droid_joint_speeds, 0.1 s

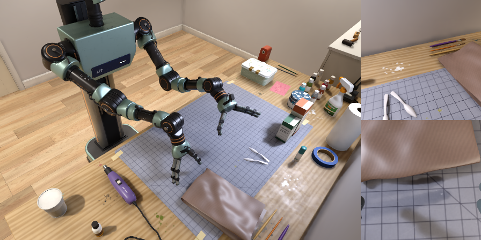R joints 56 -18 46 -18 -76 103, 754 -67 58, 46 -3 -89, 0 -100 3, 126, tips 0 -75 146, 12 74 146, -12 74 147. L joints 41 1 78 17 -50 66, 812 194 198, 92 -21 -34, -27 -95 -14, 126, tips 0 101 126, 12 -102 129, -12 -102 129. Torso joints 589. Camera 1114 -515 916, -49 52 -70, 70 71 4

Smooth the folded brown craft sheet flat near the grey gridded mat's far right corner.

[0.00, 0.00, 0.01, 0.00, 0.00, 0.00, 0.00, 0.000, 0.000, 0.000, 0.000, 0.000, 0.000, 0.000, 0.000, 0.000, 0.00, 0.00, 0.01, 0.00, 0.00, 0.00, 0.00, 0.000, 0.000, 0.000, 0.000, 0.000, 0.000, 0.000, 0.000, 0.000, 0.000]
